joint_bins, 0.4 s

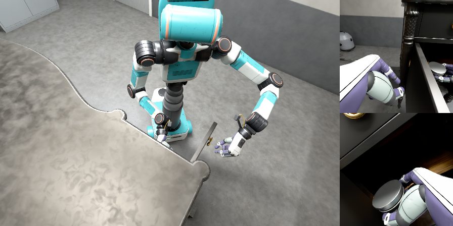R joints -7 13 -18 124 -46 -47 131, 507 -161 728, 86 40 -32, 42 -91 0, 66, tips 15 8 123, 21 89 122, 3 89 123, -13 87 120, -28 83 106. L joints 63 54 -59 110 -94 47 -145, 531 79 826, -24 -58 -78, -92 38 0, 0, tips 15 -36 122, 16 -59 121, 6 -36 86, -8 -31 78, -19 -33 71. Torso joints 260. Camera 796 -270 1630, -53 17 -83, 21 98 7

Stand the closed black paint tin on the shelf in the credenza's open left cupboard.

153 124 121 106 97 79 162 140 127 128 128 128 128 128 128 128 128 128 128 128 128 128 128 128 128 128 128 128 128 128 0 128 128 128 128 128 128 128 128 128 128 128 128 128 128 128 128
